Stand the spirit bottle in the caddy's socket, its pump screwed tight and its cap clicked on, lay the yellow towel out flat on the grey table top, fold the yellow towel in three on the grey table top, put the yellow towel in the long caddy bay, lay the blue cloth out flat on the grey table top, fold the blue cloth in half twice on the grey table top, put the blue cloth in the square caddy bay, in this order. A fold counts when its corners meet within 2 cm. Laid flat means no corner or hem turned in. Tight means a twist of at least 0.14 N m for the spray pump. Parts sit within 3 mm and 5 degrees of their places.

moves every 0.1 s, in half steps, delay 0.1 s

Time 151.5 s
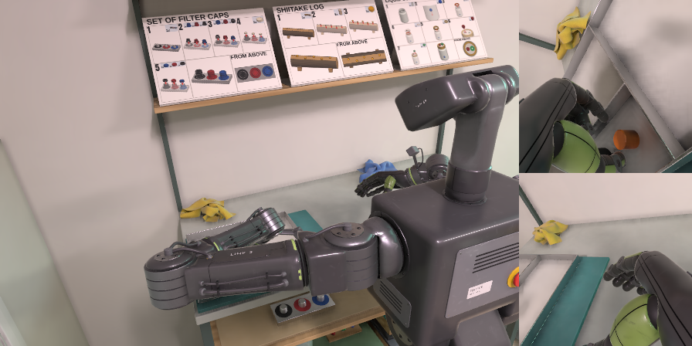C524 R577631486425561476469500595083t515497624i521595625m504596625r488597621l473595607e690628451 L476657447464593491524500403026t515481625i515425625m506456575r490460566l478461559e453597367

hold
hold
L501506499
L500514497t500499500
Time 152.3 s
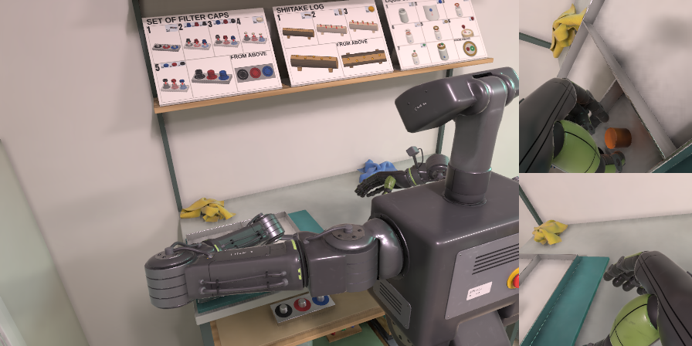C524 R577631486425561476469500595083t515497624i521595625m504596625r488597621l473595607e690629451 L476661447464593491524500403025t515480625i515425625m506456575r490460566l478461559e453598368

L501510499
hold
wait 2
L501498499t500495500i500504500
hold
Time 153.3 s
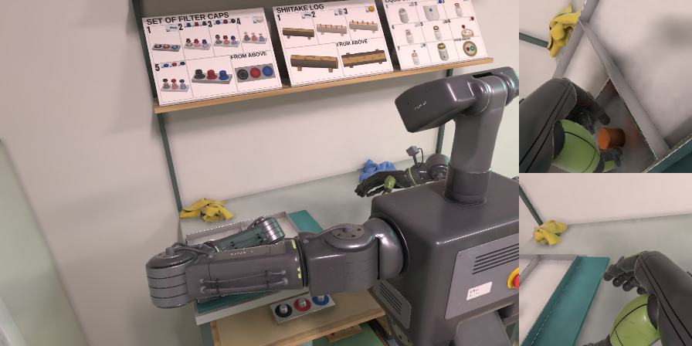C524 R577631486425561476469500595083t515497624i521595625m504596625r488597621l473595607e690629451 L476663447464593491524500403016t515474625i515430625m506456575r490460566l478461559e453598368

Lt500495500i500504500
Li500504500
Lt500499500i500501500
Lt500493498i501508498m500500499r500500499
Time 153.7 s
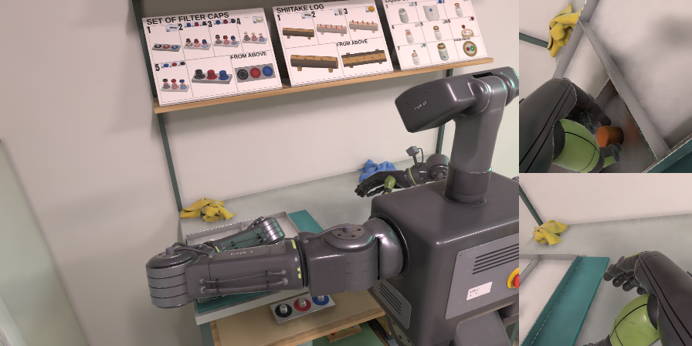C524 R577631486425561476469500595083t515497624i521595625m504596625r488597621l473595607e690629451 L476663447464593491524500403011t515470625i515434626m506456575r490460566l478461559e453598368

Lt501486495i502515495m500500497r500500497l501500497
Lt502480493i503520493
Lm500500497r500500497
Lt502480493i503520493m500500497r500500497l501500497
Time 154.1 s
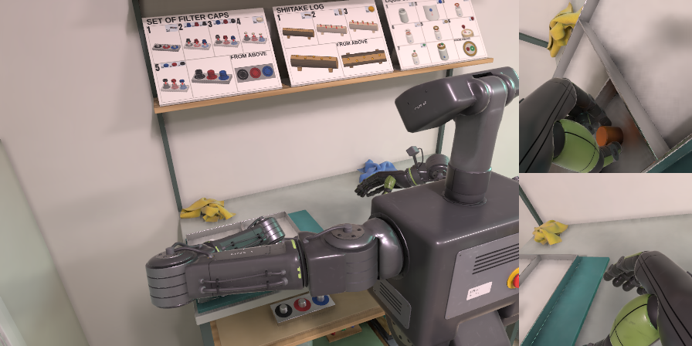C524 R577631486425561476469500595083t515497624i521595625m504596625r488597621l473595607e690629451 L476663447464593491524500403008t515469624i516436625m506456572r490460564l479461557e453598368

Lt502480493m500500497r500500497
Lt502479493m500500497r500500497
Li503521493m500500497r500500497l500500498
L501488499t502479492m500500497
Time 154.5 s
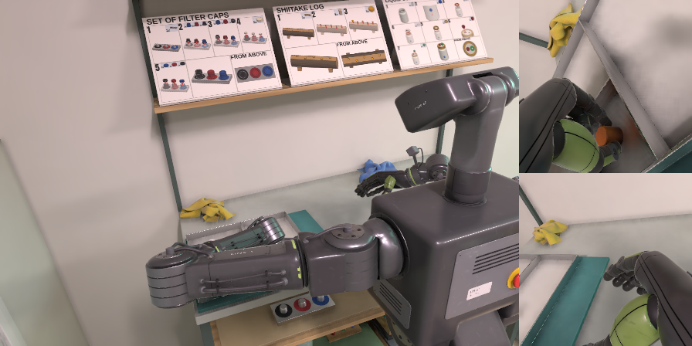C524 R577631486425561476469500595083t515497624i521595625m504596625r488597621l473595607e690629451 L476663447464593491524500403008t515468624i516436625m507456568r490460560l480461554e453598368

L501472499m500500497r500499498l500499498
L500452497t503479492i502521492m500500497
L500434497
L500420497m500499498r499499499l500499499
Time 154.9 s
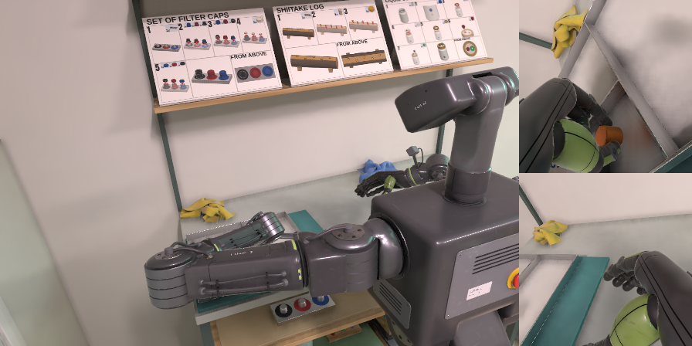C524 R577631486425561476469500595083t515497624i521595625m504596625r488597621l473595607e690629451 L476658447464593491524500403007t515468624i516436625m507456565r491460558l479460552e453597367

L499412496
L494410494
L487412493r500499499l500499500
L475416491
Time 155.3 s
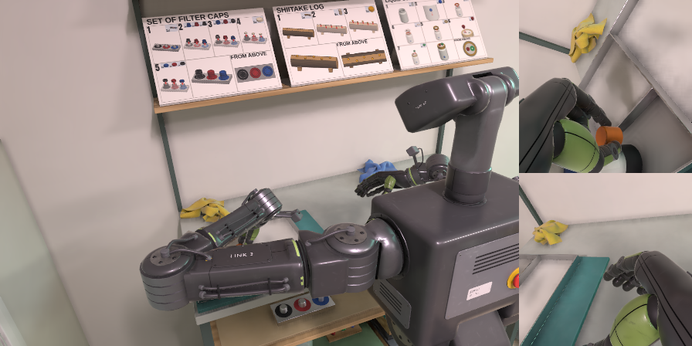C524 R577631486425561476469500595083t515497624i521595625m504596625r488597621l473595607e690629451 L475640446464593492524501403008t516468624i515436625m507455563r490459557l479459551e453594364

L459420489
L448436484
L442462478r500499499
L444486476
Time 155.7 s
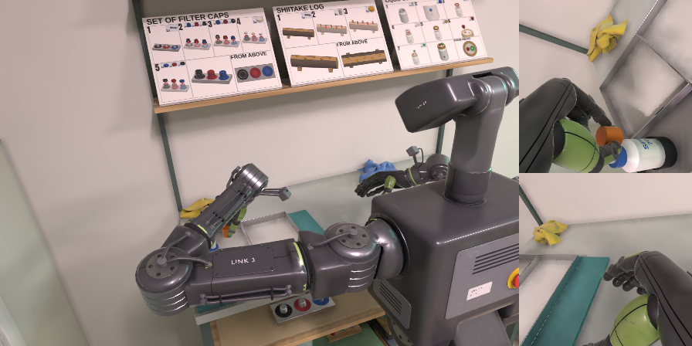C524 R577631486425561476469500595083t515497624i521595625m504596625r488597621l473595607e690629451 L467624444464593491524500403008t516468624i515436625m507455563r490458556l478458551e454592358

L451502481
L468506487
hold
hold
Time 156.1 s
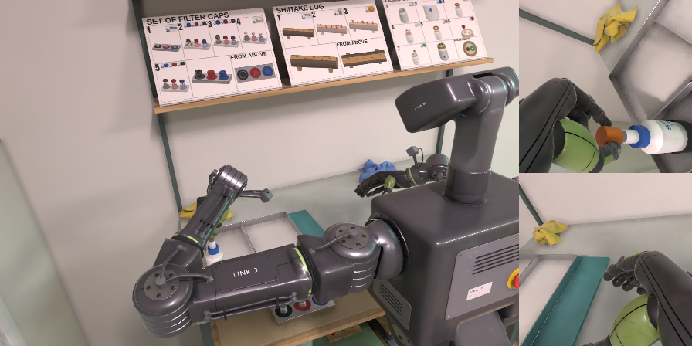C524 R577631486425561476469500595083t515497624i521595625m504596625r488597621l473595607e690629451 L456623440464593491524500403008t516468624i515436625m507455563r490457556l478458551e456594350

L503498500
hold
L503498500
L506498500
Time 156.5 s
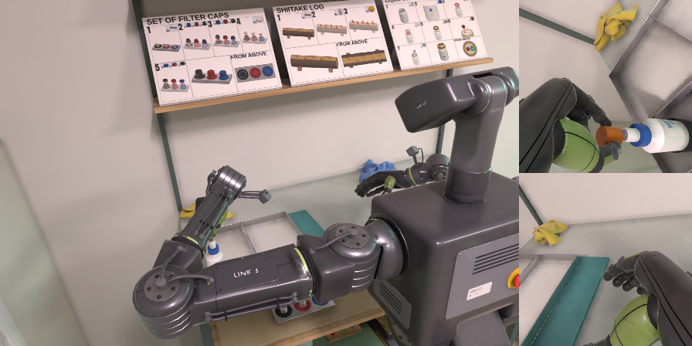C524 R577631486425561476469500595083t515497624i521595625m504596625r488597621l473595607e690629451 L456623440464593491524500403008t516468624i515436625m507455563r490457556l478458551e456594350

L507500502
L510500502500500503500
L510500502
L508500500500500503500
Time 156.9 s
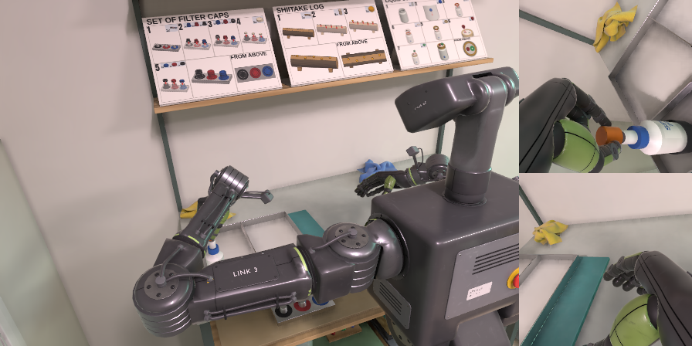C524 R577631486425561476469500595083t515497624i521595625m504596625r488597621l473595607e690629451 L457624440463592491524501403008t516468624i515436625m507455563r490457556l478458551e456594350

L506502500
L503504500501500501500
L501506499
L501508499t501480493
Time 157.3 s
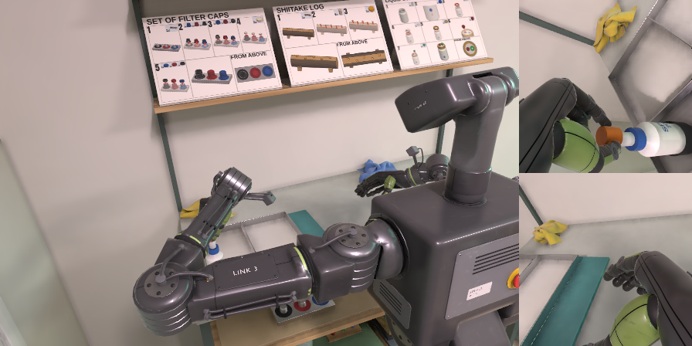C524 R577631486425561476469500595083t515497624i521595625m504596625r488597621l473595607e690629451 L458625441462592492524501403008t516468624i515436625m507455563r490457556l478458551e455594351

L501506499
L501506499
L501506499
L501506499
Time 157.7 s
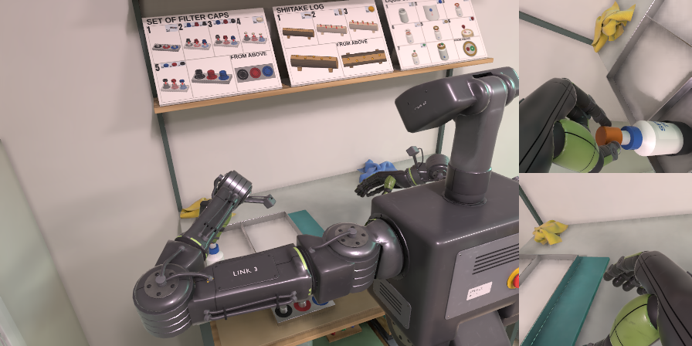C524 R577631486425561476469500595083t515497624i521595625m504596625r488597621l473595607e690629451 L458627441462592492524501403008t515468624i515436625m507455563r490457556l478458551e456594350

L501506499
L501506499
L501506499
L501506499
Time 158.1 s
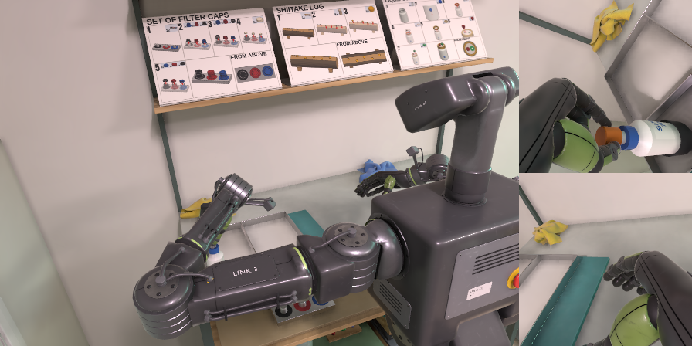C524 R577631486425561476469500595083t515497624i521595625m504596625r488597621l473595607e690629451 L458628441462592492524501403008t515468624i515436625m507455563r490457556l478458551e456594350

L503506500
L503504500
L501504499
L501504499
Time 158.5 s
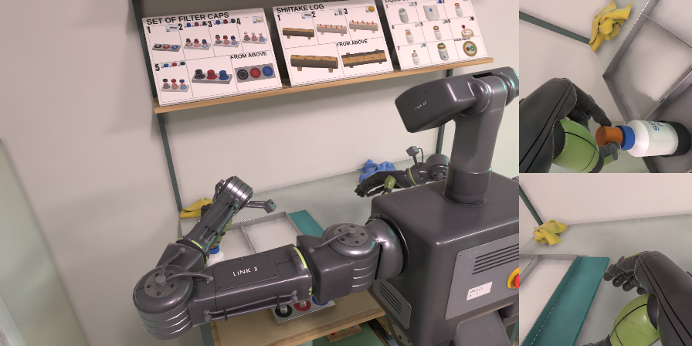C524 R577631486425561476469500595083t515497624i521595625m504596625r488597621l473595607e690629451 L458630441462592492524501403008t515468624i515436625m507455563r490457556l478458551e456594350

L501504499
L501504499
L501504499
hold
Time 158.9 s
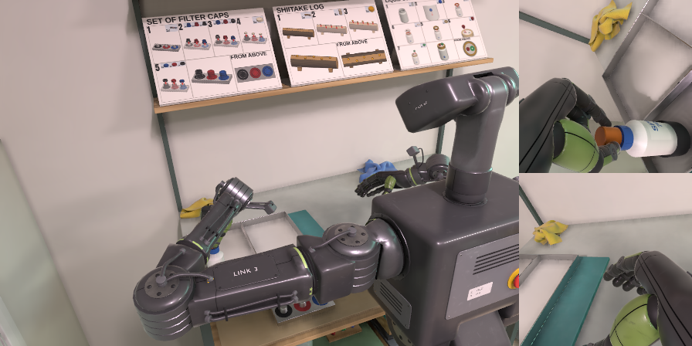C524 R577631486425561476469500595083t515497624i521595625m504596625r488597621l473595607e690629451 L458630441462592492524502403008t514468624i515436625m507455563r490457556l478458551e456594350

L500498500t504480493
hold
hold
L501500499
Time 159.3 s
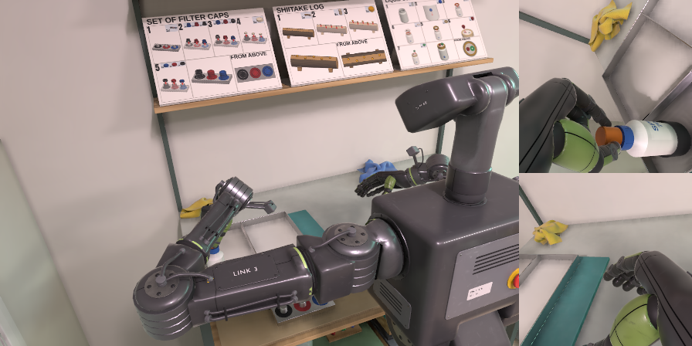C524 R577631486425561476469500595083t515497624i521595625m504596625r488597621l473595607e690629451 L458630441462592492524501403008t515468624i515436625m507455563r490457556l478458551e456594350

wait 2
L501502499t504473490i505527489
L501506499t504472489i505528488
L501508499t504471488i505529487
L501510499i505529487
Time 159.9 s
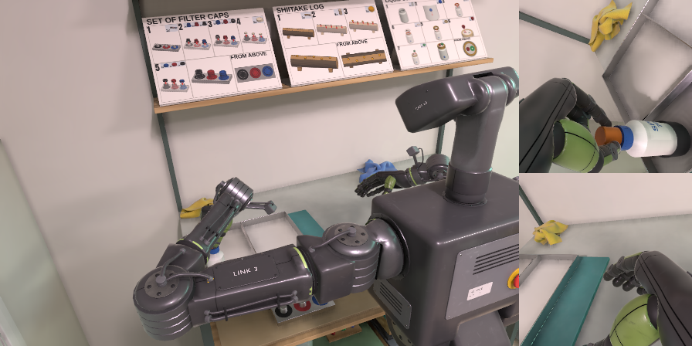C524 R577631486425561476469500595083t515497624i521595625m504596625r488597621l473595607e690629451 L458630441461592492524502403007t515468624i516436625m507455563r490457556l478458551e456594350

L501512499
hold
L499510499t508471488
L499512499
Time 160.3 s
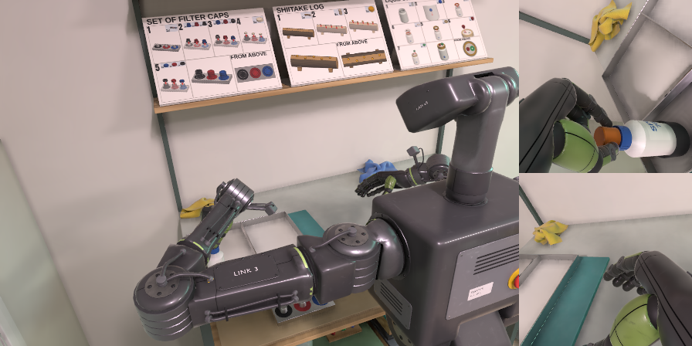C524 R577631486425561476469500595083t515497624i521595625m504596625r488597621l473595607e690629451 L458631441461592492524502403007t512468624i517437625m507455563r490457556l478458551e456594350

hold
L501512499
hold
L500514500t509470488i504528488
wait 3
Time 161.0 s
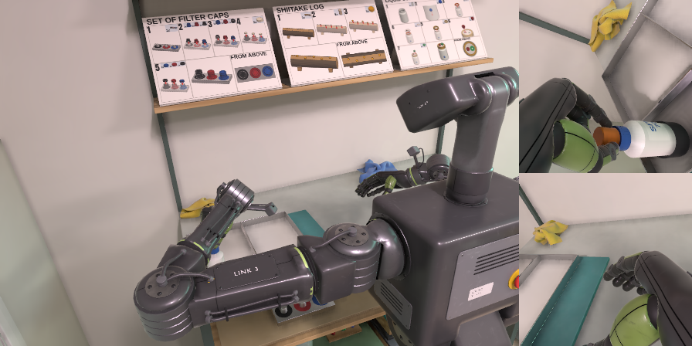C524 R577631486425561476469500595083t515497624i521595625m504596625r488597621l473595607e690629451 L458631441461592493524502403007t513468624i516437625m507455563r490457556l478458551e456594350

L499502499t510470487i505527488
L499504499
L499502499
L501500499
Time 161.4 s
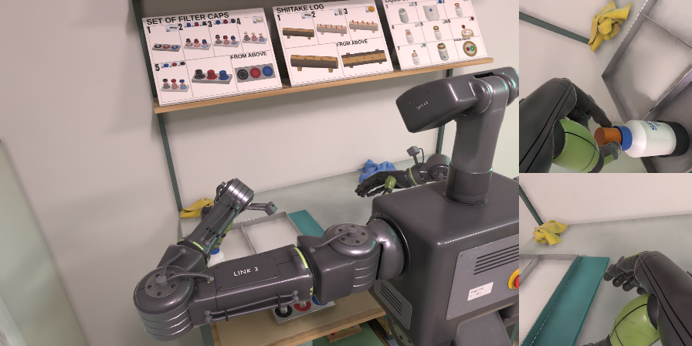C524 R577631486425561476469500595083t515497624i521595625m504596625r488597621l473595607e690629451 L458631441461592492524502403007t515468624i515437624m507455563r490457556l478458551e456594350

L501496499
L503494500
Lt503470487
L500496500
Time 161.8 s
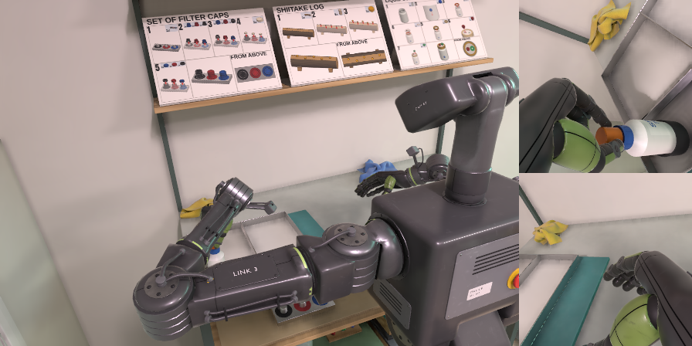C524 R577631486425561476469500595083t515497624i521595625m504596625r488597621l473595607e690629451 L458631440462592492524501403007t520468624i515437625m507455563r490457556l478458551e456594350

hold
Lt500471488
Lt500478492i504521492
Lt500492498i501507498
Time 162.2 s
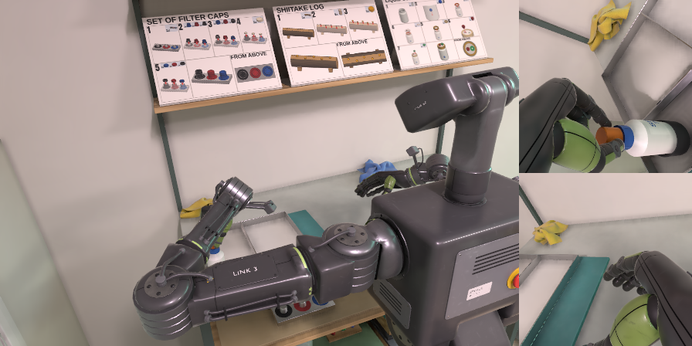C524 R577631486425561476469500595083t515497624i521595625m504596625r488597621l473595607e690629451 L458630441462592492524501403007t520467624i515437625m507455563r490457556l478458551e456594350

Lt501501500i500499500
Lt501503500i500497500
Lt501505500i500496500
Lt498516500i500486500m500501505r500500503l500501501
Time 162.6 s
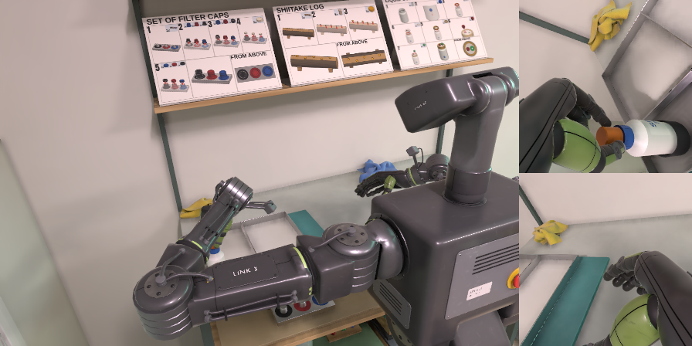C524 R577631486425561476469500595083t515497624i521595625m504596625r488597621l473595607e690629451 L458630441462592492524501403010t520470624i515434625m507455563r490457556l478458551e456594350

Lt496514500i499488500m500501506r500501504l501502505
Lt496509500i500493500m500500506r500502507l500501504
Lm500500506r500501504l500501503
Lt498500500m500500505r500499503l500500502
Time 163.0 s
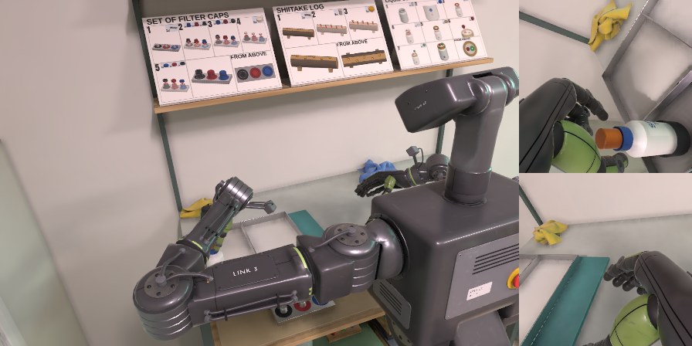C524 R577631486425561476469500595083t515497624i521595625m504596625r488597621l473595607e690629451 L458630441462592492524501403030t517484624i515422625m507456568r490459560l479460555e456594350

Lm500500504r500500502
L501492499l500500502
L501486499r500500502
L503478500r500500502l500500502
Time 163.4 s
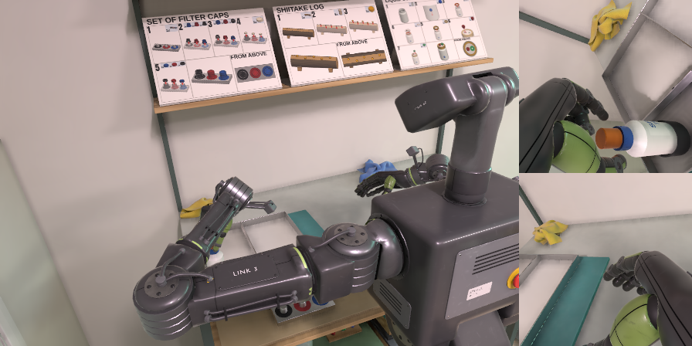C524 R577631486425561476469500595083t515497624i521595625m504596625r488597621l473595607e690629451 L458630441462592492524501403030t515484624i515423625m507456574r490459564l478460557e456594350

L500468503t500506500i500494500
L484452518503494494500i500493500r500501501l501501501
L465446536504490487500i500495500
L445464556506488483500t500507500i500494500
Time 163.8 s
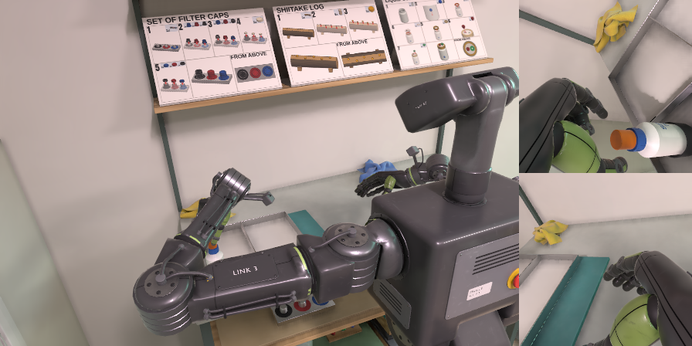C524 R577631486425561476469500595083t515497624i521595625m504596625r488597621l473595607e690629451 L457623442463593492526502403036t515488624i515418625m507456574r490459566l478460559e455593352

L430488565507486482500t500505500
L422510569507484482500t500508500i500493500
L422520569509484483500t500505500
L425530567509486483500t500507500i500493500
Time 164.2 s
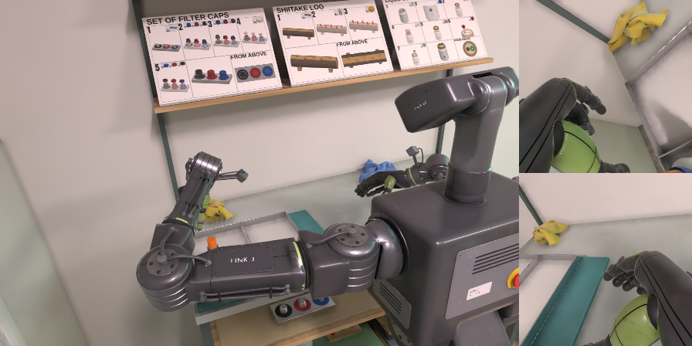C524 R577631486425561476470500595083t515497624i521595625m504596625r488597621l473595607e690629451 L443620456477597493536502407047t515495624i515411625m507456574r490460566l479461559e454592363

L427534565507486485500e500498558
L431540564507486487500t500508500i500492500
L437544564509488489500t500505500i500495500
L444548560506490489500t500507499i500493499
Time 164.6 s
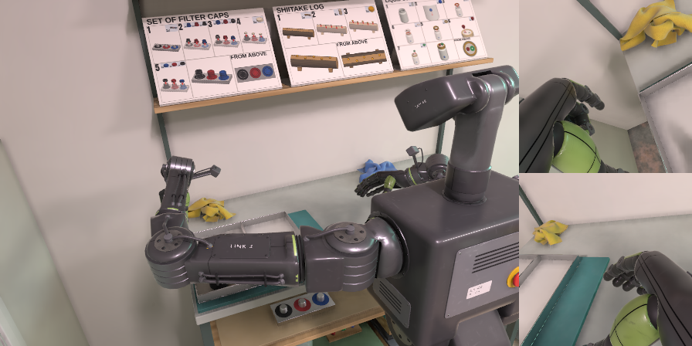C524 R577631486425561476470500595083t515497624i521595625m504596625r488597621l473595607e690628451 L427627471491599496546501411059t515503625i515403625m507456574r490460566l479461559e453592376

L451546553506490492500t500505499
L463540542506492494500t500505499i500496499
L474532531504494496500t500503499
L488518517503496497500
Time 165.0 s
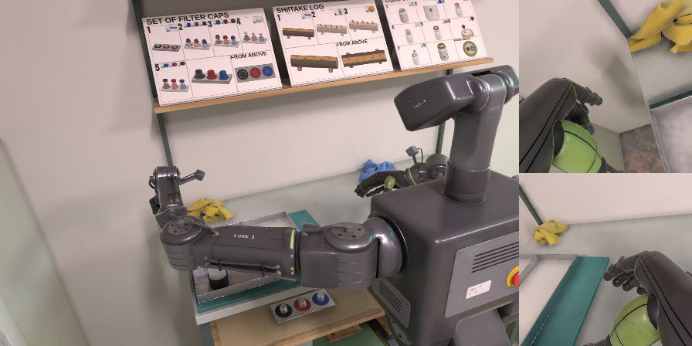C524 R577632486425561476469500595083t515497624i521595625m504596625r488597621l473595607e690628451 L417638482499600499552500415070t515511623i515396624m507456574r490460566l479461559e456595390

hold
hold
hold
hold
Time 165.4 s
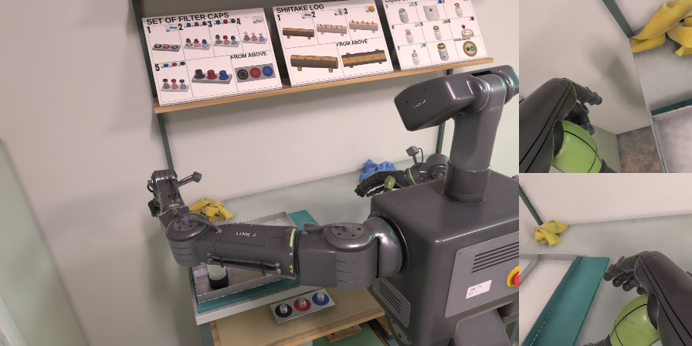C524 R577631486425561476469500595083t515497624i521595625m504596625r488597621l473595607e690628451 L415640485500600500553500415072t515512623i515395624m507456574r490460566l479461559e457596394

hold
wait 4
Li502499500m499500507r500501503l500500501
Li504499500m498495527r500503517l501502510
Li505499500m498469546r497479547l499494534
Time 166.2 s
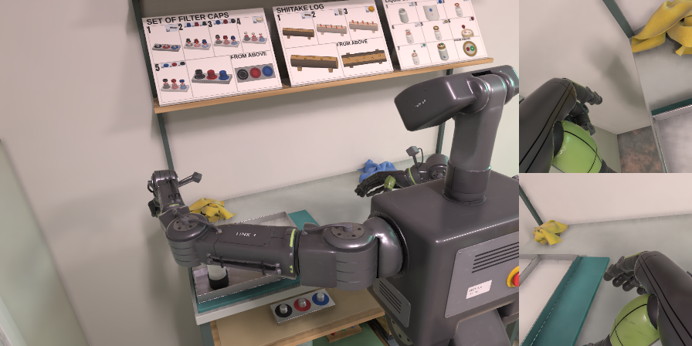C524 R577631486425561476469500595083t515497624i521595625m504596625r488597621l473595607e690628451 L415640485500600500553500415072t515512623i516395624m506457579r490461568l479461560e457596394

Li504500500m496447540r496450552l495465547
Lm499446521r497440534l490438532
Lm502471505r500457508l493447509
Lm501486500r501480498l498469493
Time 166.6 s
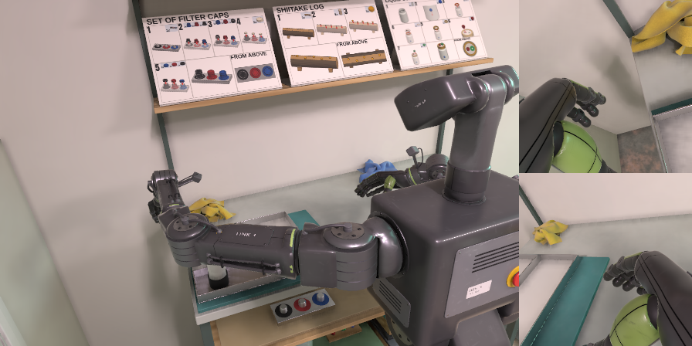C524 R577631486425561476469500595083t515497624i521595625m504596625r488597621l473595607e690628451 L415640485500600500553500415096t515512623i521398625m503402626r487409624l472415610e457596394

Lm501494500r501489498l501490495
Lr500493499
Ll500494497 B500500498
B501501488
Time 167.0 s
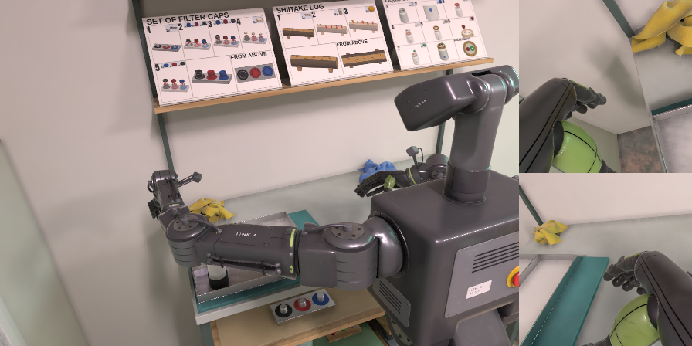C524 R577631486425561476469500595083t515497624i521595625m504596625r488597621l473595607e690628451 L415640485500600500553500415096t515512623i521398626m504394626r488394622l472399604e457596394

B502503472
B504505455
B505506442
B505506435
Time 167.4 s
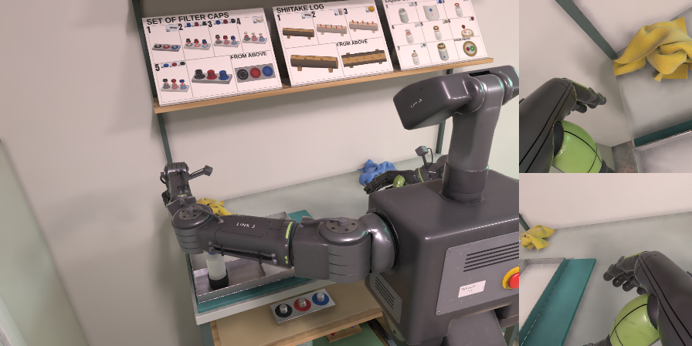C524 R586631487423561483479500598083t515497624i521595625m504596625r488597621l473595607e694628443 L425640502500600501545500411096t515512623i521398626m504394626r487393622l472396602e457596404

B505506434
B505506437
B505505446
B504504460
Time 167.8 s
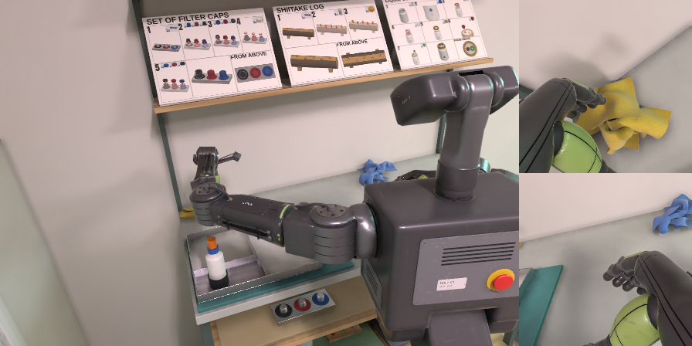C524 R605631487421561499498500600083t515497624i521595625m504596625r488597621l473595607e702628423 L449640533500600500527500404096t515512623i521398626m504394626r487393622l472396602e462596430

B502502477
hold
hold
hold
